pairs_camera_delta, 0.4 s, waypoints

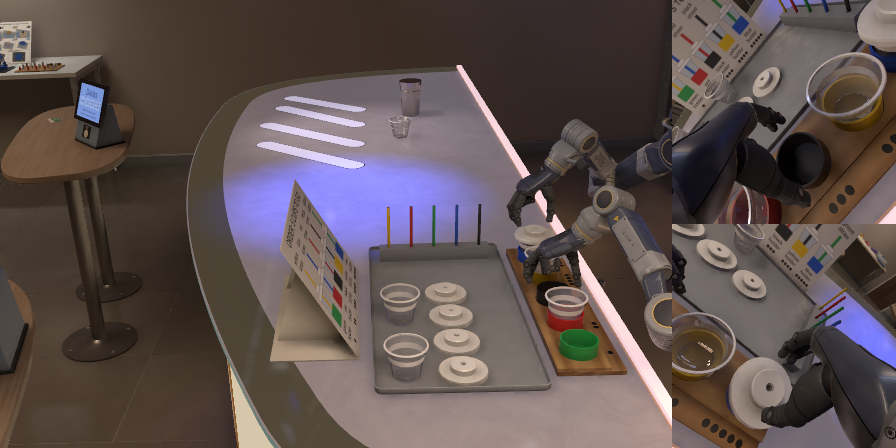R 502 -13 2003, 4 92 38, -99 8 -8, 67, tips 14 2 124, 24 84 126, 6 84 126, -10 41 59, -22 41 54. L 506 128 1818, 4 92 40, 94 10 -33, 93, tips 15 6 125, 24 -103 125, 6 -101 126, -10 -41 59, -22 -41 53. Base. Camera 917, -4 -92 -39

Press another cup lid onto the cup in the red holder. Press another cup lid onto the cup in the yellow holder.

R: position x=-55 y=+9 z=-35 rotation rx=-0.2 ry=-1.6 rz=-0.9 grip=+5 thumb thumb_x=+1 thumb_y=+1 thumb_z=+0 index index_x=+0 index_y=+5 index_z=+0 middle middle_x=+0 middle_y=+6 middle_z=+0 ring ring_x=+0 ring_y=-1 ring_z=+6 little little_x=+1 little_y=-2 little_z=+4 | L: position x=-70 y=+0 z=-25 rotation rx=-0.3 ry=-2.5 rz=-1.2 grip=+3 thumb thumb_x=+0 thumb_y=+2 thumb_z=+0 index index_x=+0 index_y=+1 index_z=+1 middle middle_x=+0 middle_y=-1 middle_z=+0 ring ring_x=+0 ring_y=+1 ring_z=+6 little little_x=+1 little_y=+3 little_z=+4 | base forward=+0 left=+0 turn_left=+0.0
